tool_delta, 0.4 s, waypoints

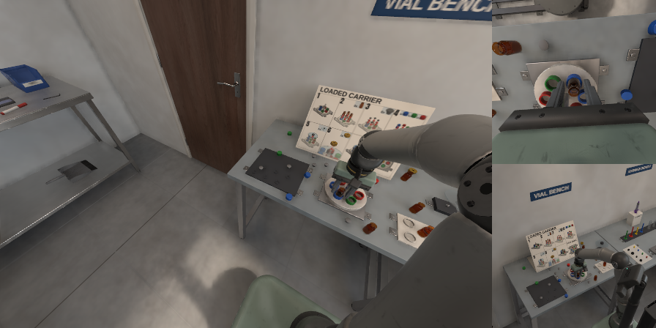R 348 506 342, 0 100 0, -86 0 50, 37. Base. Camera 557, 0 72 69, 100 0 0

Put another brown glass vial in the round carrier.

R500500494500500500501 B500500500
